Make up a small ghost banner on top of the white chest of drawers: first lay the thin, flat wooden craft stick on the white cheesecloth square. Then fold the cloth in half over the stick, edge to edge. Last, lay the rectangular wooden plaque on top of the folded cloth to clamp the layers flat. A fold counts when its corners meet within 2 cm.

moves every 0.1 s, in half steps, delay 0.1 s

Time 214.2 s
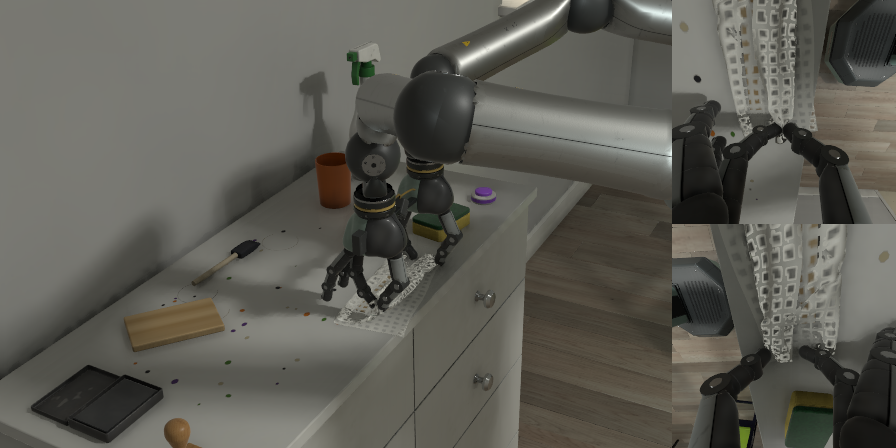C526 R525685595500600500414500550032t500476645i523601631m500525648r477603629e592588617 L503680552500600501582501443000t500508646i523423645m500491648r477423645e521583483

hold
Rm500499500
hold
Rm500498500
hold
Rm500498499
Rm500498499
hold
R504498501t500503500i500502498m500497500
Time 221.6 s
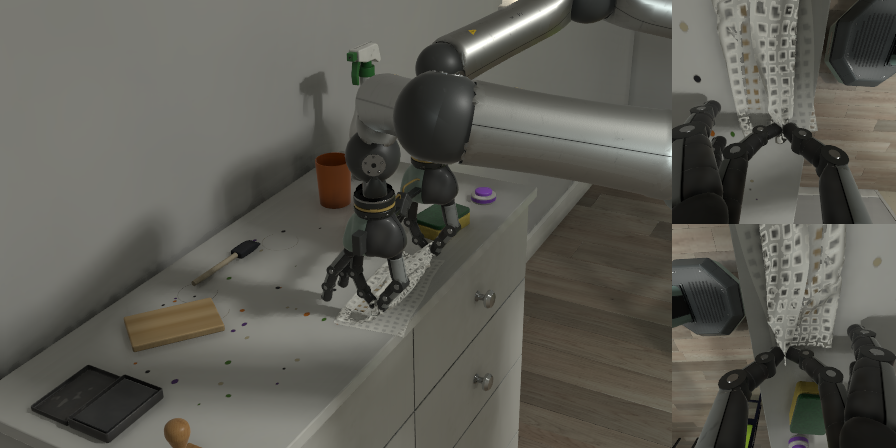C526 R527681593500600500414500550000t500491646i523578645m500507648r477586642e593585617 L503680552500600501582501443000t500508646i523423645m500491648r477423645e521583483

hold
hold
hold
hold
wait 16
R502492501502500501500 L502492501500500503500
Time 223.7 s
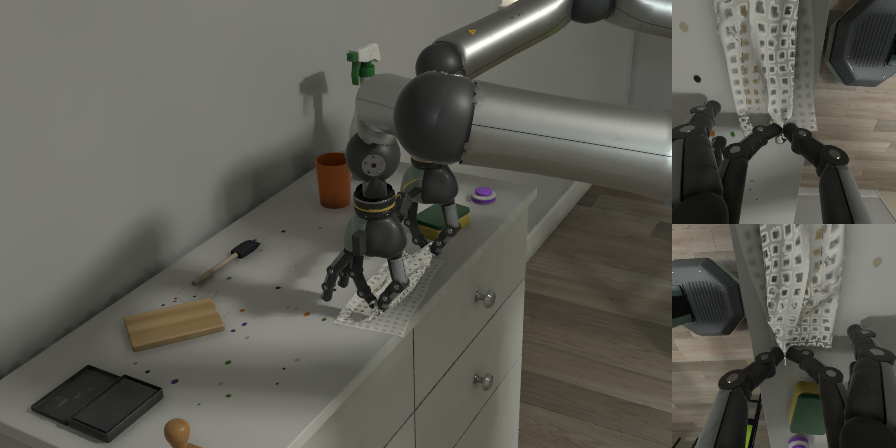C526 R527681593500600500414500550000t500491646i523578645m500507648r477586642e593585617 L503680552500600501582501443000t500508646i523423645m500491648r477423645e521583483

R500482503503498505500 L499484502502500504500
R495468506505496510500 L494472500506500508500
R489458509508496512500 L490462502508500512500
R484454513510494513500 L484458507508500515500
R479456516510494513500 L477458512508500515500e505478491
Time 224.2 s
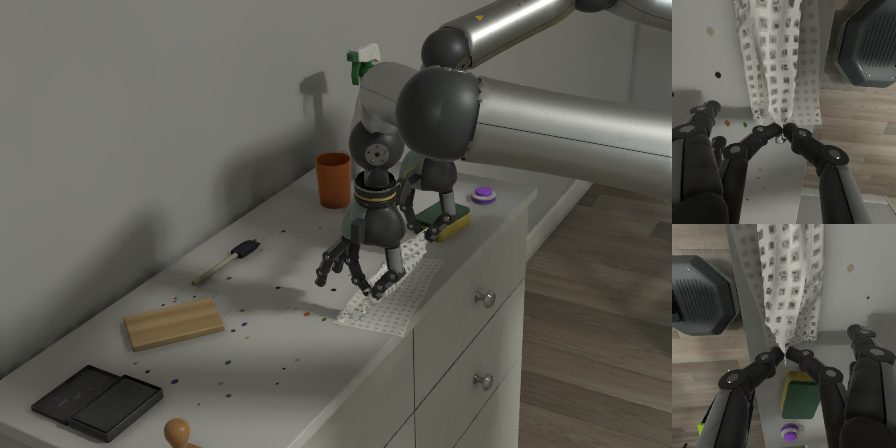C526 R524672595491599506412490547000t500491646i523578645m500507648r477586642e595579619 L500672553491599506582511444000t500508646i523423645m500491648r477423645e522580479

R470464520508494515500 L470466514508500515500e505480494
R464470524510494516500 L463472519510500516500
R461480527510494513500 L462482520508500515500
R458486525510494513500 L459488523510500513500
R457496524510496513500e490502481 L459498523510500513500
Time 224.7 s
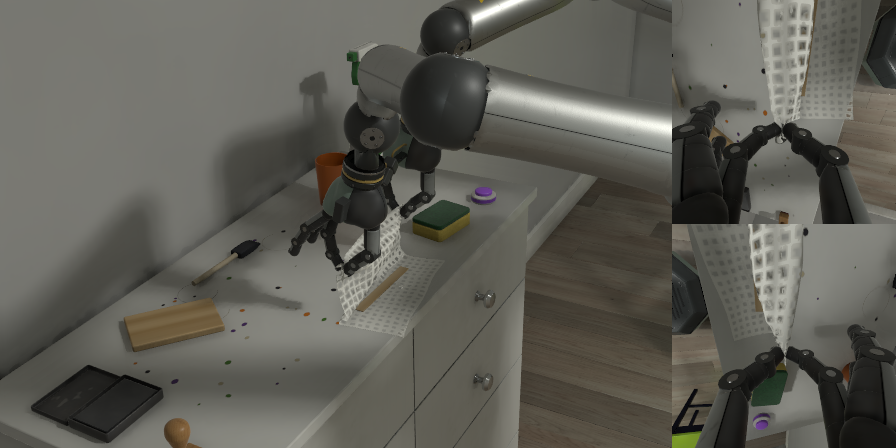C526 R513665602478597513412475541000t500491646i523578645m500507648r477586642e596576617 L489666558478596514579526445000t500508646i523423645m500491648r477423645e522577478

R457506526510496513500 L459506523508500515500
R460514526510494513500 L461514522508500515500
R461522525510494513500 L462520523508500512500
R462528523511496512500 L462526523508500512500
R465530523509496511500 L466528521508500512500e496520517
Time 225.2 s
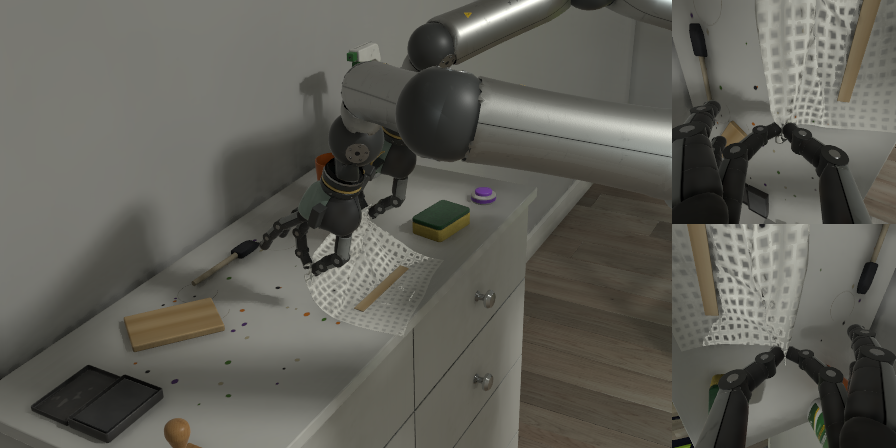C526 R500670609467592521414462534000t500491646i523578645m500507648r477586642e592580614 L478671564467592521576539448000t500508646i523423645m500491648r477423645e521582480

R468532520508496509500 L472530518507500511500
R475530518506496508500 L479526516505500510500
R483524511505496507500 L485520511505500507500
R489514509503498505500 L492512506503500505500
L499504502
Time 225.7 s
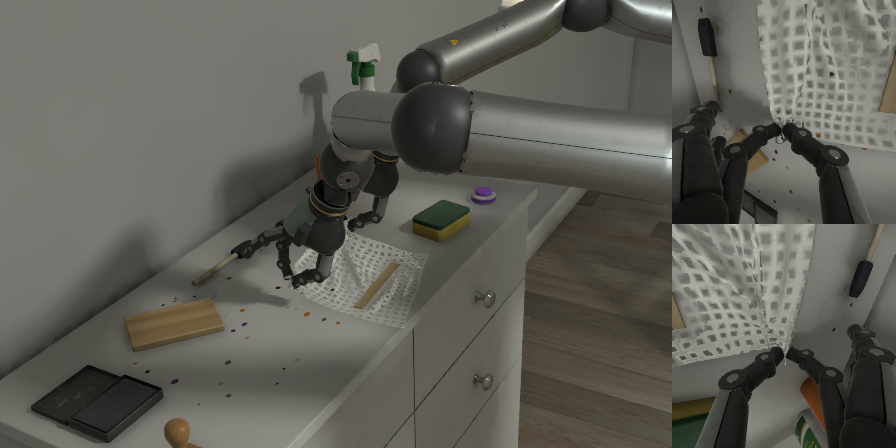C526 R493678613461589525416455529000t500491646i523578645m500507648r477586642e590587611 L471678568460588525573547450000t500508646i523423645m500491648r477423645e520586482

hold
hold
R503498500
L502498501
hold
hold
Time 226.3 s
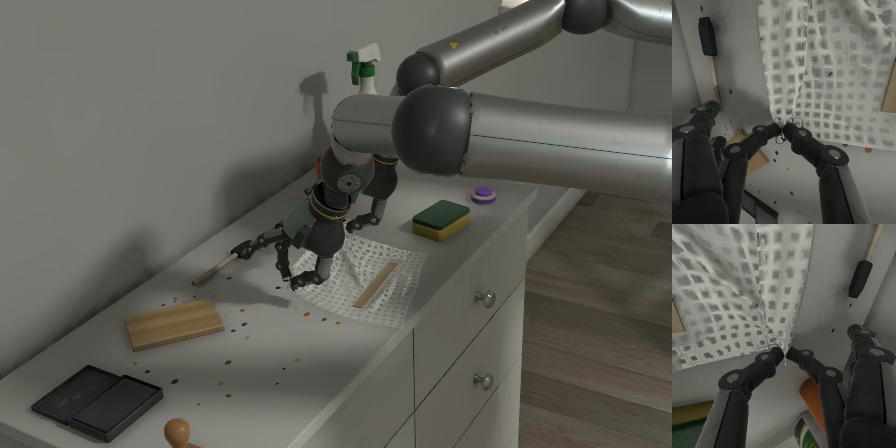C526 R493678613461588525416454529000t500491646i523578645m500507648r477586642e590587611 L471678568460588525572547450000t500508646i523423645m500491648r477423645e520586482

R504498501
hold
hold
hold
hold
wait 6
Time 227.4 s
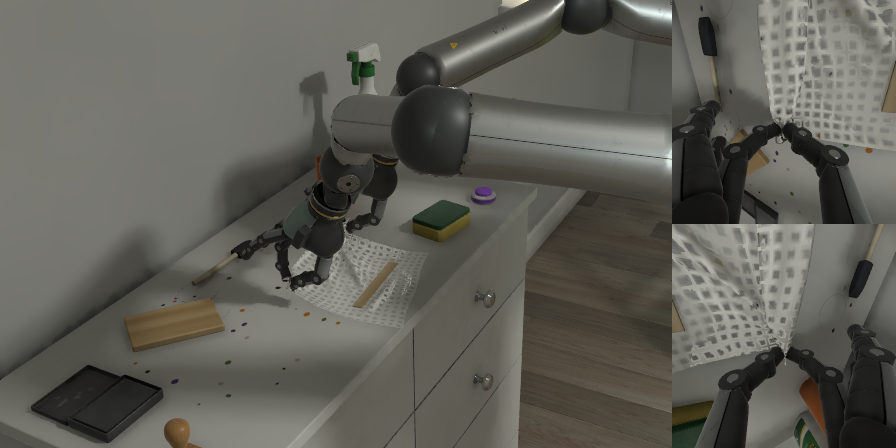C526 R493678613461588525416454529000t500491646i523578645m500507648r477586642e590587611 L471678568460588525572547450000t500508646i523423645m500491648r477423645e520586482

hold
hold
hold
hold
hold
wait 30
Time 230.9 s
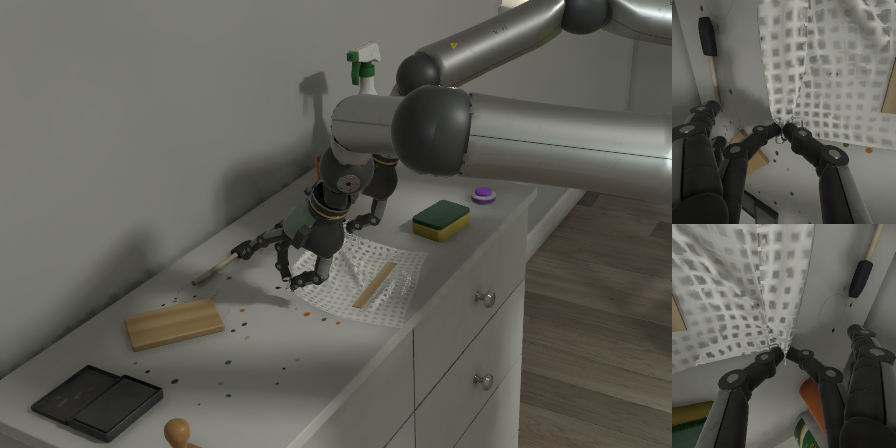C526 R493678613461588525416454529000t500491646i523578645m500507648r477586642e590587611 L471678568460588525572547450000t500508646i523423645m500491648r477423645e520586482

hold
hold
hold
hold
hold
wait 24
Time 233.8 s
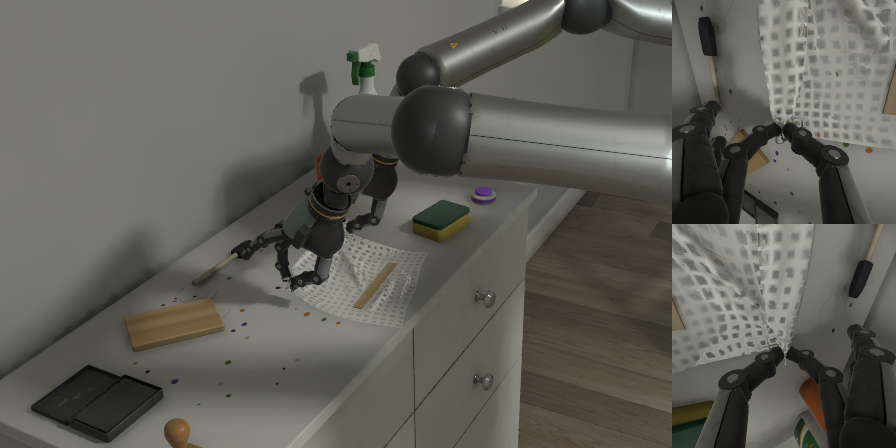C526 R493678613461588525416454529000t500491646i523578645m500507648r477586642e590587611 L471678568460588525572547450000t500508646i523423645m500491648r477423645e520586482

hold
hold
hold
hold
hold
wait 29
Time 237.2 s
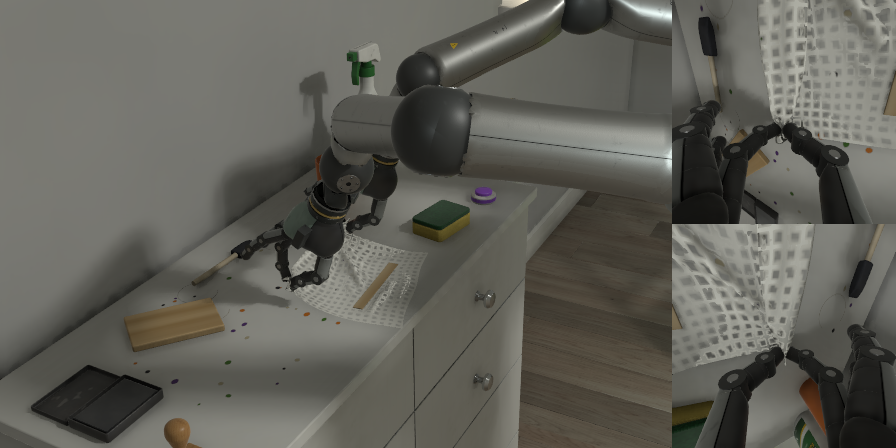C526 R493678613461588525416454529000t500491646i523578645m500507648r477586642e590587611 L471678568460588525572547450000t500508646i523423645m500491648r477423645e520586482

hold
hold
hold
hold
hold
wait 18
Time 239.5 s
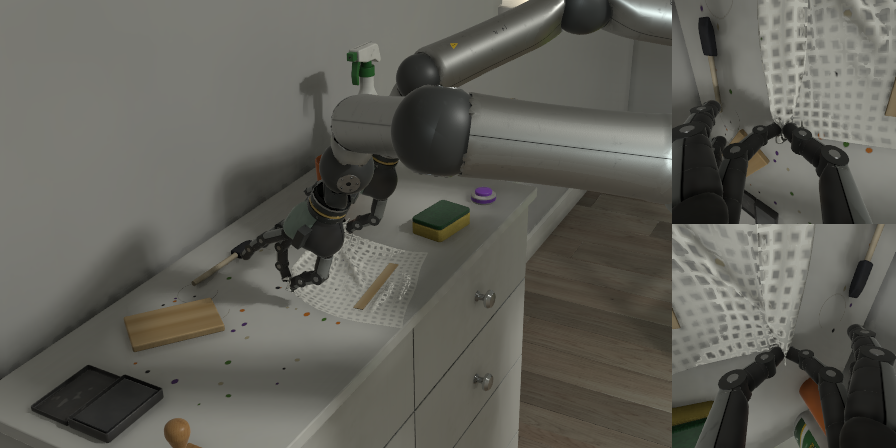C526 R493678613461588525416454529000t500491646i523578645m500507648r477586642e590587611 L471678568460588525572547450000t500508646i523423645m500491648r477423645e520586482

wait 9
L500498503
R504498501 L496500505
R507498501 L492500509502500501500
R507500501 L490502512
R507500501 L487502512500500503500
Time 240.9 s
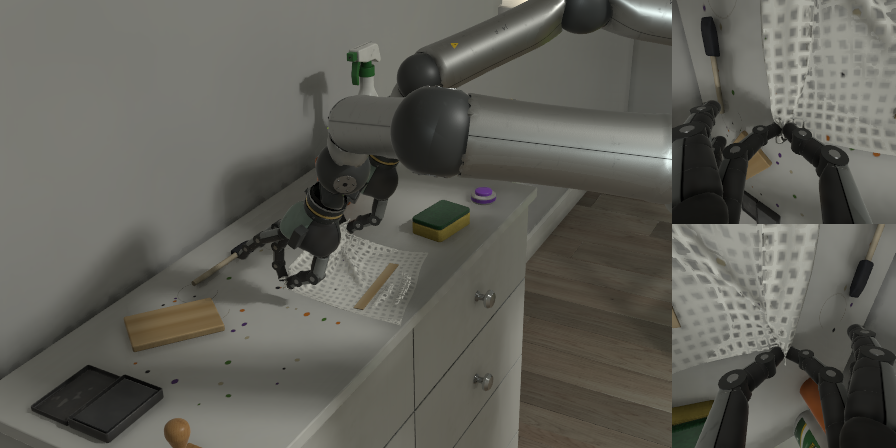C526 R493678613460588525416454529000t500491646i523578645m500507648r477586642e590587612 L469678570460588526572548450000t500508646i523423645m500491648r477423645e520587484

R508500499e500514506 L486502514502500504500
R508498499e502518510 L486502514
R510500501e500514506 L488500514
R510498501498500499500e499508502 L495496509
R510496501 L502490501498500499500
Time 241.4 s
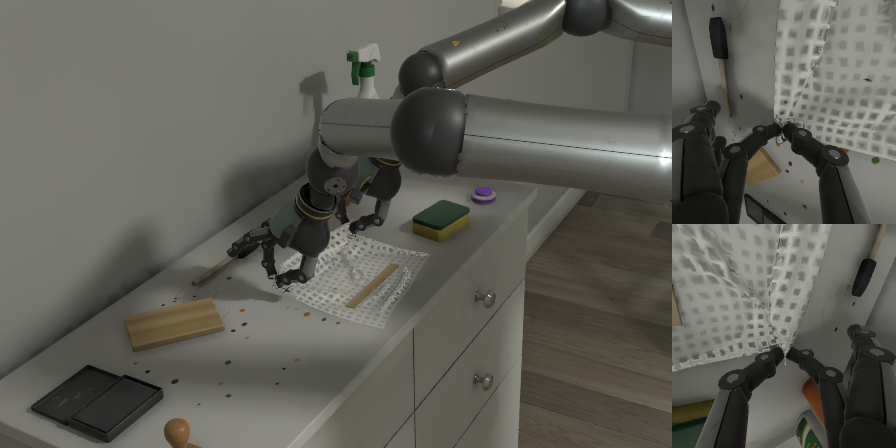C526 R495678613461589524416455529000t500491646i523578645m500507648r477586642e591589615 L465679573458587526571549450000t500508646i523423645m500491648r477423645e520589488

R511494499497502497500 L512482495498500496500
R511492496497502495500 L521476491495500493500
R512490495495502493500 L524476487494500492500
R514492496495502493500 L529478485494500492500
R515492497495502493500 L533482483495500490500
